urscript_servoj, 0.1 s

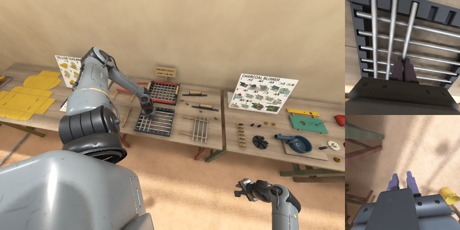R joints 58 10 -79 42 -68 -24 114, 554 -129 875, 0 -1 -100, 0 -100 1, 24. L joints -3 88 -59 98 -29 -9 -28, 192 553 861, 0 0 -100, 85 -53 0, 9. Torso joints 593. Base. Head 68 60. Camera 185 62 1710, 19 46 -87, 93 -37 0
servoj([1.0160, 0.1771, -1.3742, 0.7298, -1.1945, -0.4190, 1.9879]) # right
rq_move(190) # right
servoj([-0.0438, 1.5326, -1.0249, 1.7103, -0.5042, -0.1597, -0.4914]) # left
rq_move(231) # left
set_torso([0.593])
set_base([0.000, 0.000, 0.0000])
set_head([1.1873, 1.0483])

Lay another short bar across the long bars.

servoj([-0.0439, 1.5278, -1.0249, 1.7056, -0.5037, -0.1609, -0.4933]) # left
rq_move(255) # left
set_base([0.000, 0.000, -0.0002])
